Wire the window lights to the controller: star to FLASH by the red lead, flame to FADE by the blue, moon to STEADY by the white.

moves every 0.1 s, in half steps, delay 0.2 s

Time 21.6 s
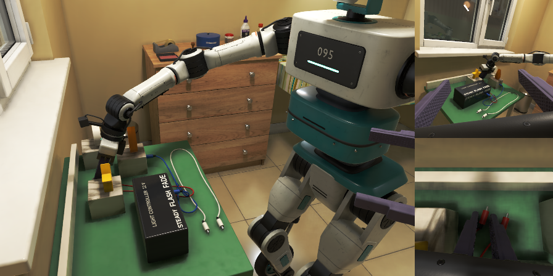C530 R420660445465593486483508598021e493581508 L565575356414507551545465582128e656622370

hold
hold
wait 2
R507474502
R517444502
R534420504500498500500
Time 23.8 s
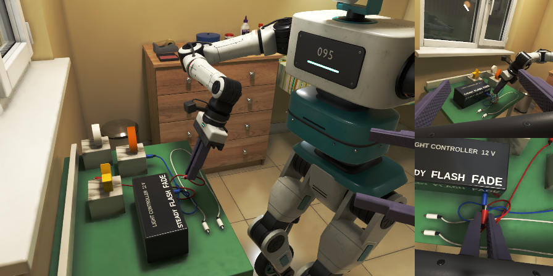C530 R495642431465593489472500596011e492578509 L565575356414507551545465582128e656622370

R482536451
R472526471
R479514489
R490504497
R497500500
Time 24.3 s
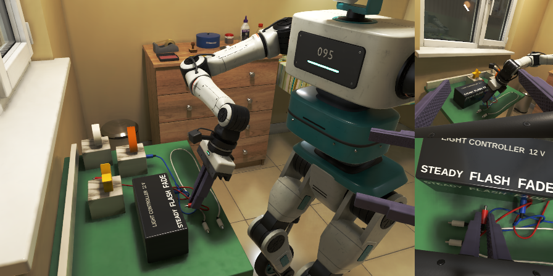C530 R496651414465593490470499595011e495583493 L565575356414507551545465582128e656622370

hold
hold
R492498499
R485496497
R482496496
R484498495
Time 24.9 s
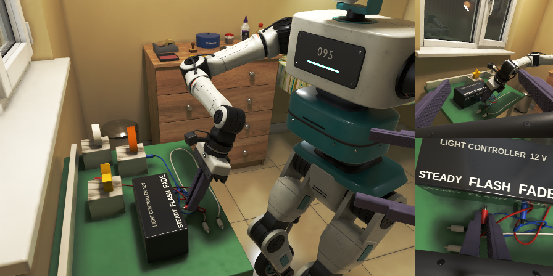C530 R493651414465593489470500595011e495583493 L565575356414507551545465582128e656622370

R486500495
R484500495
R478498494
R475498494
R477498493
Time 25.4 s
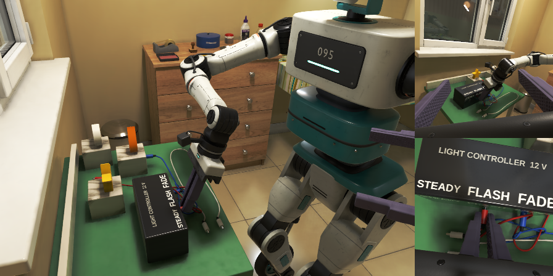C530 R490651412466593489469500595011e495583493 L566575356414507551545465582128e656622370

R485498497
R488498497
R489498499
hold
hold
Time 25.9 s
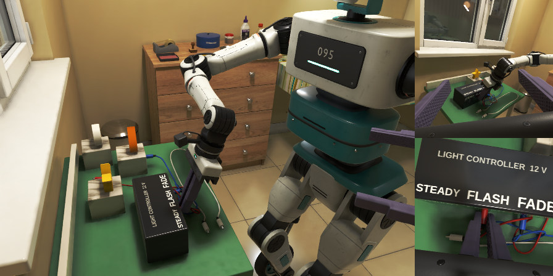C530 R489651412466594490469500595011e495582492 L566575356414507551545465582128e656622370

R492498499500500503515
hold
R494498499
R496498501
R498498501
R506498501
R511480504
R513458507498500501540
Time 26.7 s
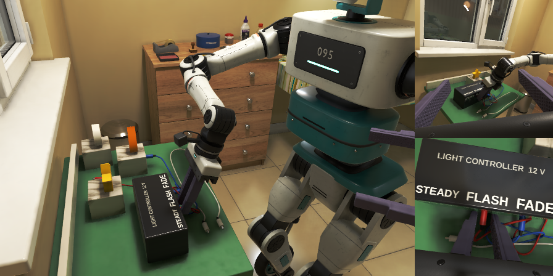C530 R489651412465593489469499595026e495582493 L565575356414507551545465582128e656622370

R503446513500502503540
R486444521501502502540
R453450531500500500540
R422460540498500501527
R397474546500502503500
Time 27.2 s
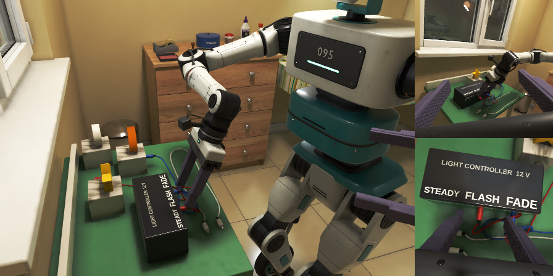C530 R489640415464593489470499595087e493578495 L565575356414507551545465582128e656622370

R385484548500502503500
R378492541500500503500
R376498530498500504500
R390506511498502504500
R410516498e499498478
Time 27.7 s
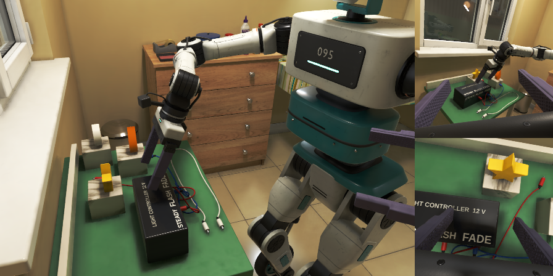C530 R462634427462592489470499596114e491572509 L565575356414507551545465582128e656622370

R437528490500500503500e499502473
R463536491
R485526494500500503500
hold
hold
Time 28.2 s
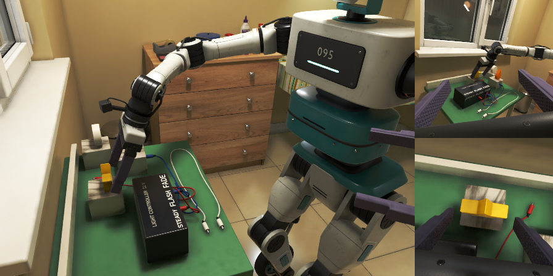C530 R440639427461591489471500596114e491573506 L565575356414507551545465582128e656622370

R502502499
R499506498
R491524495
R481544492
R477552493
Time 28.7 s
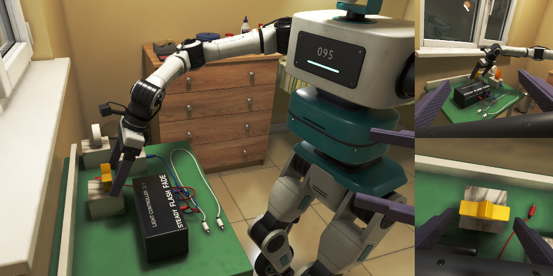C530 R439641427460591489471500596114e491574505 L565575356414507551545465582128e656622370

R478546494
R489526496
R496508498
hold
R500500500500500500460
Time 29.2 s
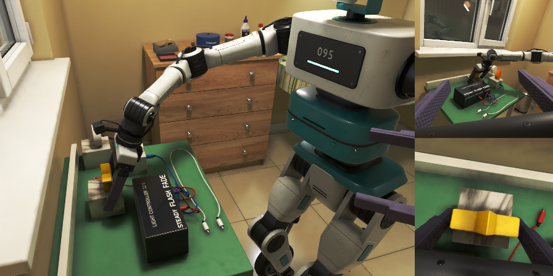C530 R435652425460591489471499596114e493578500 L565575356414507551545465582128e656622370

R500500500500500500460
R500500500500500500460
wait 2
R500500500500500500460
R500500500500500500490
R500500500500500500490
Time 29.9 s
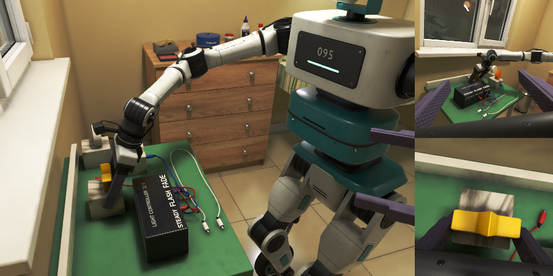C530 R435652425460591489471499596090e493578500 L565575356414507551545465582128e656622370

R500500500500500500490
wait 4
R490496510498488501500
R483494521498476501500
R474496528500472500500
R475498527500476500524
R483498518500488500500
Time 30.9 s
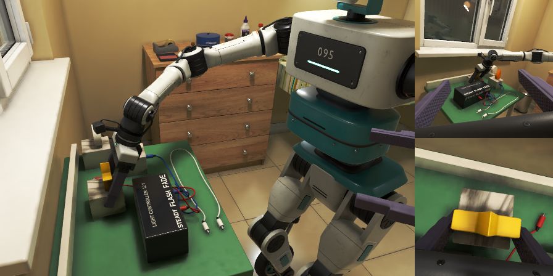C530 R434652426461591485462500593090e492578503 L565575356414507551545465582128e656622370

R490500510
hold
hold
hold
hold
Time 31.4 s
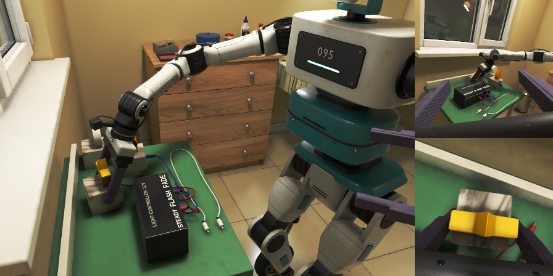C530 R430652430463591481453499588111e492578507 L565575356414507551545465582128e656622370

hold
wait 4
R503500500
hold
hold
R500500500500498500500
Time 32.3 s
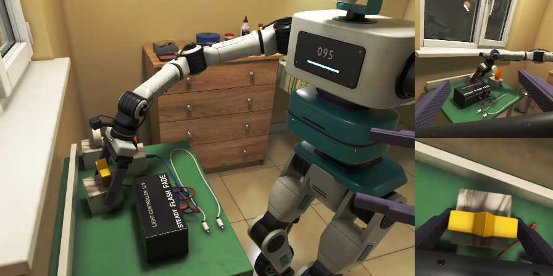C530 R430652430463591481453499588114e492578507 L565575356414507551545465582128e656622370

hold
R505486504
R516462508
R528434514
R540416522500502500500
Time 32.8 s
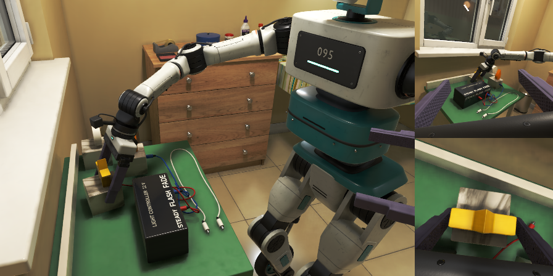C530 R431650431463591481452499588114e492577508 L565575356414507551545465582128e656622370

R546410530502506499500
R546414537502508496500
R527432545501514494460
R493460553502522493460
R468484557504526492460
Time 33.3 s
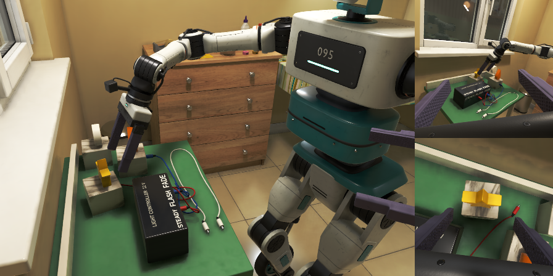C530 R442628439463591482456499590114e491569520 L565575356414507551545465582128e656622370

R457498556504526492460
R456508551502524493460
R456524544502522493460
R460548530501518494460
R467572510500514497460
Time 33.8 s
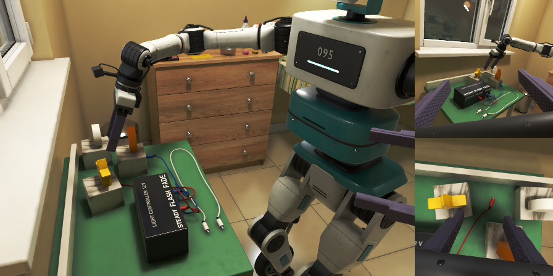C530 R433626453466594493478500598074e492566524 L565575356414507551545465582128e656622370

R473582498502510499465
R477580493e500522470
R481572495501502502500e502520476
R486558498e503524480
R492540499
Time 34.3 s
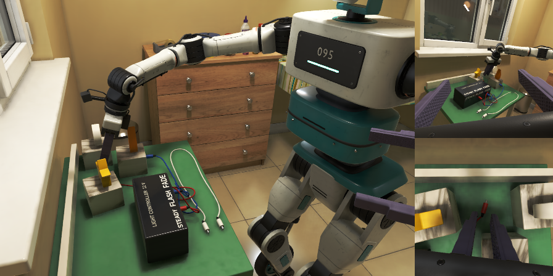C530 R425645455469595497488499599024e491572517 L565575356414507551545465582128e656622370

R496516498498500501500
hold
hold
hold
hold
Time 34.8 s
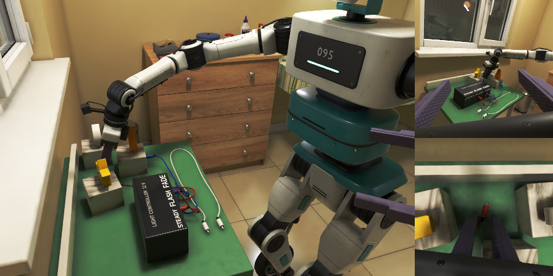C530 R424652454468595497488499599024e492576514 L565575356414507551545465582128e656622370

hold
hold
R499498498
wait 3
R493518500500498500500
R486536501500494500500
R486538501
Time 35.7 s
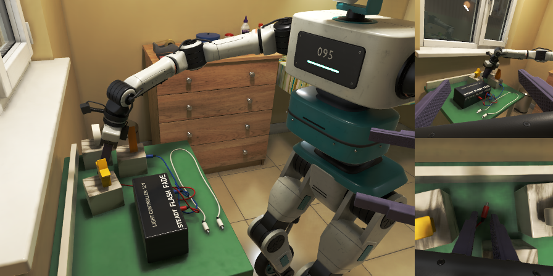C530 R423652454468595497488499599024e492576514 L565575356414507551545465582128e656622370

R490530500
R494520499
R499512498
R500506500
hold
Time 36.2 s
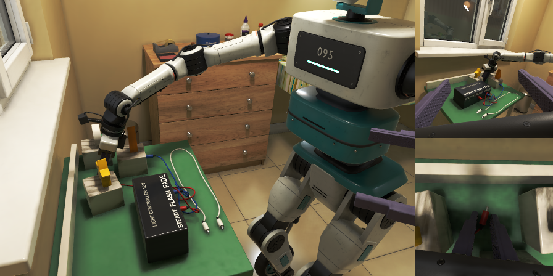C530 R420660454468595496485499599024e493579510 L565575356414507551545465582128e656622370

R498502501500500500476
hold
hold
hold
hold
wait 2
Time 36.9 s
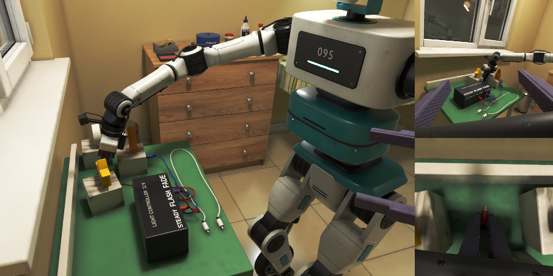C530 R420660454468595496485499599011e493579510 L565575356414507551545465582128e656622370

hold
R502476499
R500448497500496500500
R495418496500490500500
R498408494500486500500
R523414490500484500500
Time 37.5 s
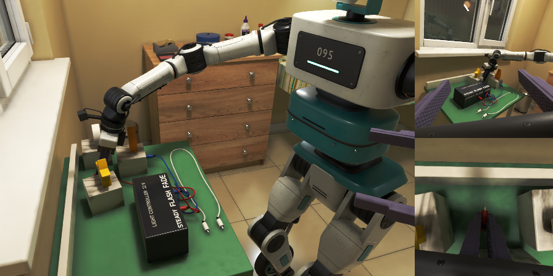C530 R420655454468595496484499599011e492577511 L565575356414507551545465582128e656622370

R553434484500482497500
R581464478500480497500
R601494470502478499500
R609522464500478500500
R602540462499480498500
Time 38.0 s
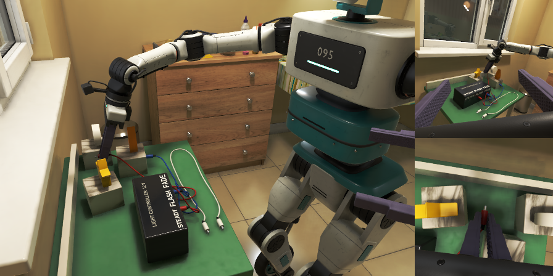C530 R430636451469595491469499595011e492570520 L565575356414507551545465582128e656622370

R567556466500484497500
R528564468500488497500
R499554473499492498500
R485536481
R487518490
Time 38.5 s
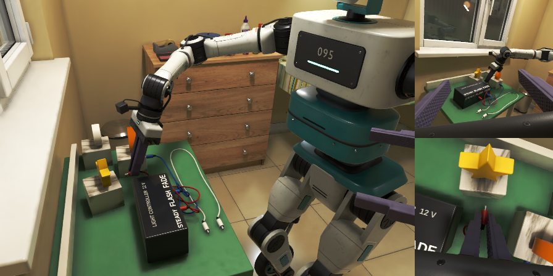C530 R451647442471595486454499589011e493575522 L565575356414507551545465582128e656622370

hold
hold
hold
R494502499
R488502497
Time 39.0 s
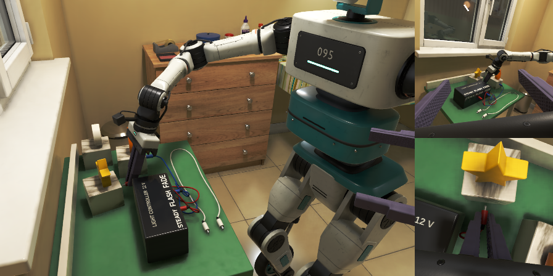C530 R449652439472595485452500588011e493577519 L565575356414507551545465582128e656622370

R485502494
R487500493
R488498491
R485500494
R480500490
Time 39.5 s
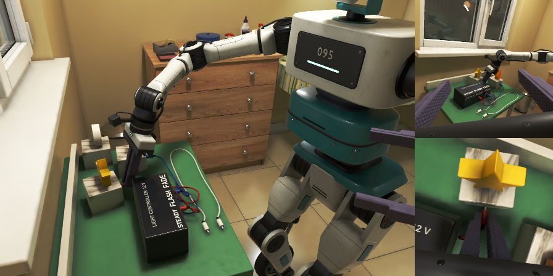C530 R446652438472595485452500588011e493578517 L565575356414507551545465582128e656622370

R479500489
R483500491500500503500
hold
R493500498
R496500498
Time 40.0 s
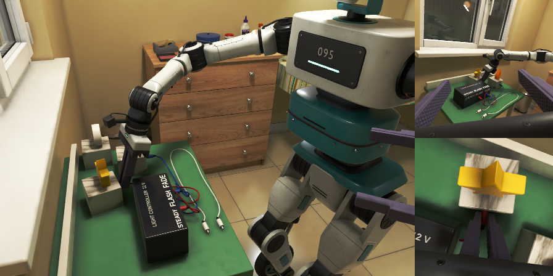C530 R444652437473595486452499588011e492577514 L566575356414507551545465582128e656622370

hold
hold
R496500498498500501515
R497502500
hold
R500502500
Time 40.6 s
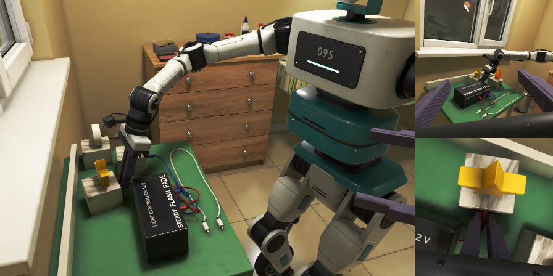C530 R444652437473595486452499588011e492577514 L565575356414507551545465582128e656622370

R501502502
R505496504
R509474505500496500500
R517452509500488500500e497472525
R536438518498476501500
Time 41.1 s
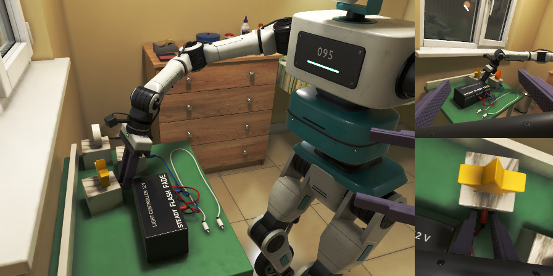C530 R444651437472595485452499588026e492578515 L565575356414507551545465582128e656622370

R557436522498462501500
R580446509500450500500
R597460486500444500500
R608478463500438500500
R610490446498434501500
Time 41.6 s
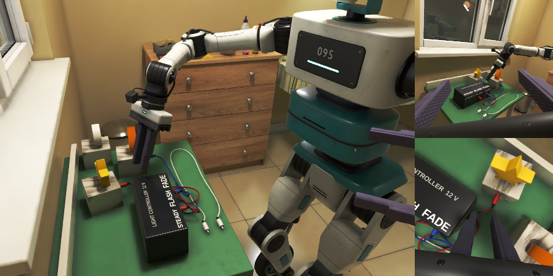C530 R459636440477594476426499568026e493570528 L565575356414507551545465582128e656622370

R607502435497432500500
R602514432499432498500
R595526427499434498500e489512443
R589536422497436500500
R573552424496442498500
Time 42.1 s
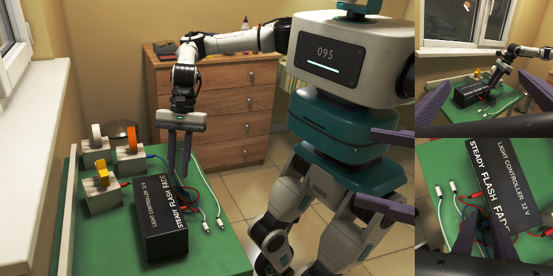C530 R487636425495594466401499512026e493572524 L565575356414507551545465582128e656622370

R559564432498450497500
R533560454499468498500
R515548476498486501500
R505528494498496501500
hold
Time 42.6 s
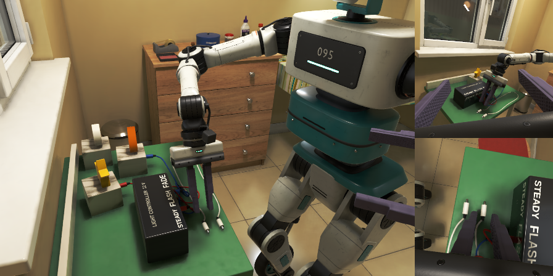C530 R502650408511593466405500469026e492579506 L565575356414507551545465582128e656622370

hold
hold
R500516493
R501532484500498500500
R503532485
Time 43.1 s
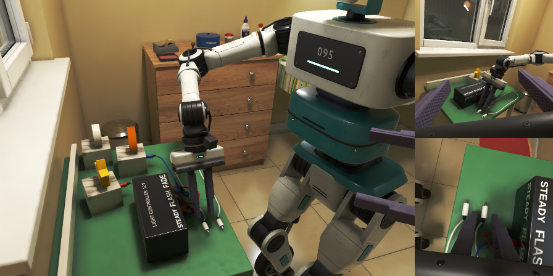C530 R502653407511593465405499468026e493581505 L565575356414507551545465582128e656622370

R503524490
R502518496
R502512499
R500506500
hold
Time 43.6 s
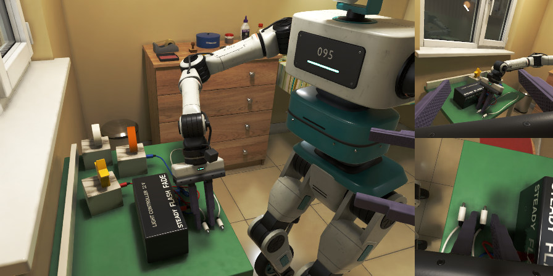C530 R503660404512593465406499467026e494584502 L565575356414507551545465582128e656622370

hold
R498500501500500500474
hold
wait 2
R499500498
hold
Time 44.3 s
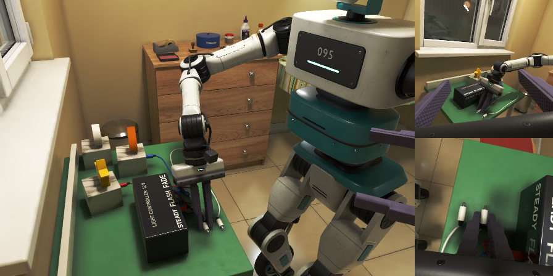C530 R503660405512593465406500467011e495585502 L565575356414507551545465582128e656622370

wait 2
R501488494500514500500
R500476487500528500500
R501474484500542500500
R504478482500554500500
R505482484500560500500
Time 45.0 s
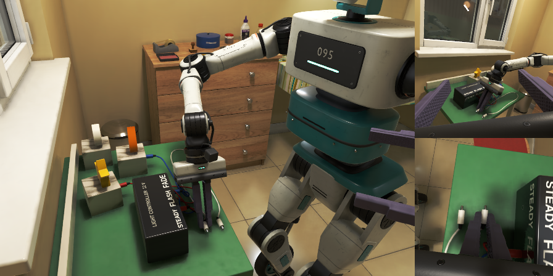C530 R503658403508593464403499477011e494584501 L565575356414507551545465582128e656622370

R505486486500562500500
R503490488500562500500
R500492487498562501500
R500492487498562501500
R501494489500564500500
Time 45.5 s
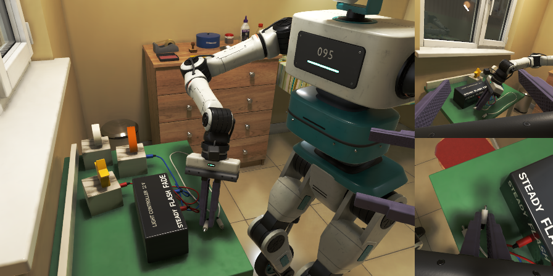C530 R504653399488593466405499531011e495585496 L565575356414507551545465582128e656622370

R498496491500564500500
R495496491500562500500
R490496493500560500500
R486498495500556500500
R480500497500542500500
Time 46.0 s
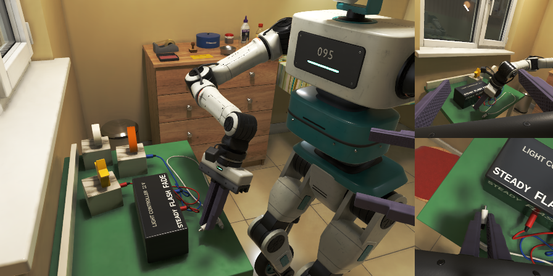C530 R504652396471593478439500579011e500589483 L565575356414507551545465582128e656622370

R480502500500528500500
R486500501500514500500
R496500501
hold
R500500500
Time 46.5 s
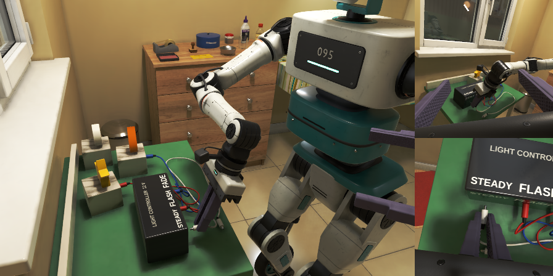C530 R500652396465593489469499595011e504591476 L565575356414507551545465582128e656622370

hold
R492500499
R486500498
R485500497500502500500
R485498497
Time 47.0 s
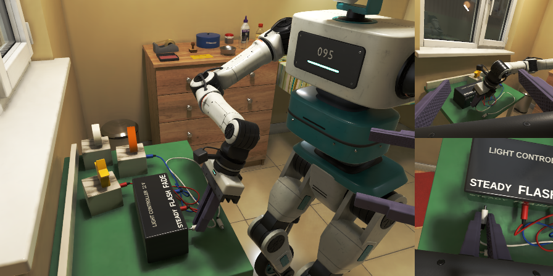C530 R499652396465593489469499595011e504591476 L565575356414507551545465582128e656622370

R486498495
R484498495
R481498495
R477498493
R478498494498500504500
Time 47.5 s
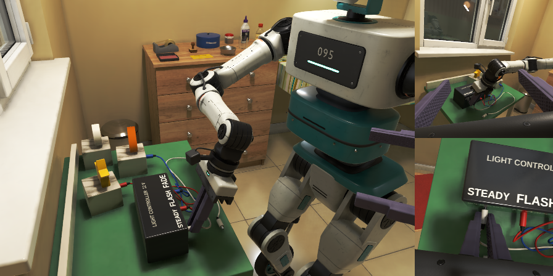C530 R496651395466594490470499595011e504590475 L566575356414507551545465582128e656622370

hold
R490498500
R493498500
hold
hold
R493498500500500503515
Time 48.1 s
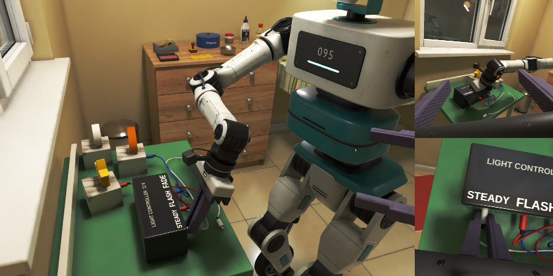C530 R495652394466593489469500595011e504589475 L565575356414507551545465582128e656622370

R494498502
R496498501
R497498502
R501498502
R507498502
R511484504500494500500
R515470506500486500500
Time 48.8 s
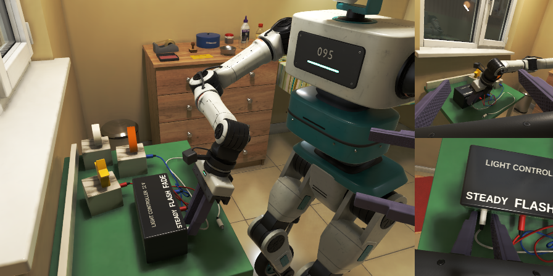C530 R494651394465593489469499595026e503589476 L565575356414507551545465582128e656622370

R519464505498466501500
R522468506500446503500
R525486513500436503500
R527502519498434501500
R527510522500432500500
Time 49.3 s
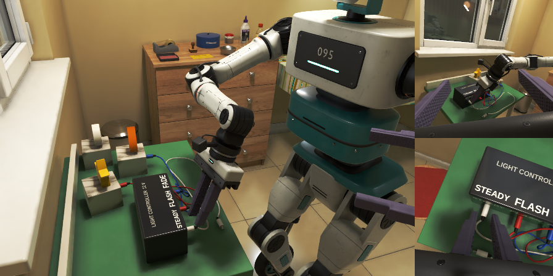C530 R499644396468592480447499585026e500586481 L565575356414507551545465582128e656622370

R525510523500432500500e483488563
R527508525497434500500e485484562
R527506525497434500500
R526506528497432500500
R523506530497432500500
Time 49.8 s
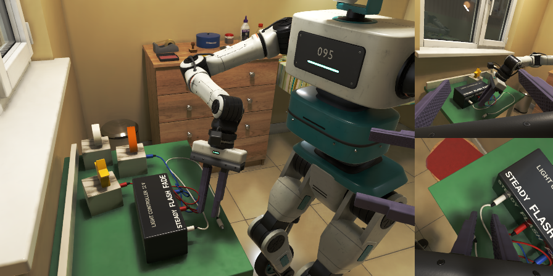C530 R505646402485592463407499537026e494584499 L565575356414507551545465582128e656622370

R521508534500436500500
R517510535500444500500
R509518531499464498500
R501526524499482498500
R498520514500494500500
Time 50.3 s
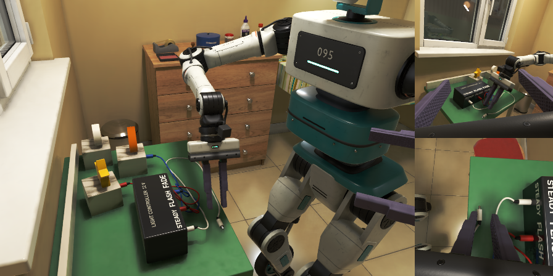C530 R511648410508591460403499478026e493581511 L565575356414507551545465582128e656622370

hold
hold
hold
R506516478500498500500
R512534460500496500500
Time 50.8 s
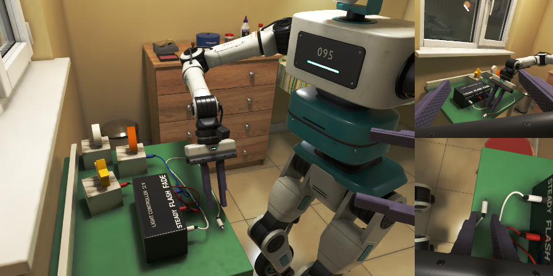C530 R511651414512591460405499470026e494582515 L565575356414507551545465582128e656622370

R512536466
R506528485
R503520498
R500514500
R500508500
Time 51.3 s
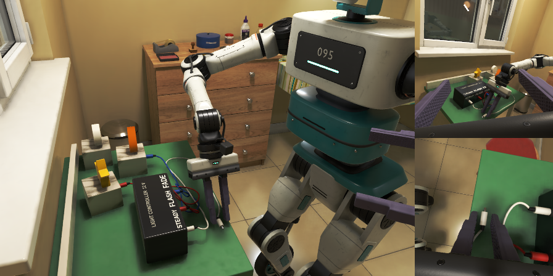C530 R513659407513591460405500468026e495586508 L565575356414507551545465582128e656622370

hold
R500500500
R500500500500500500474
hold
hold
hold
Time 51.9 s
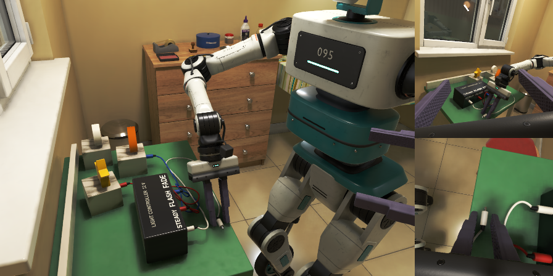C530 R513660407513591460405499469026e495587508 L565575356414507551545465582128e656622370

hold
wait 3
R494472505500504500500
R485444514500510500500
R472432536502520499500
R458432560500528497500
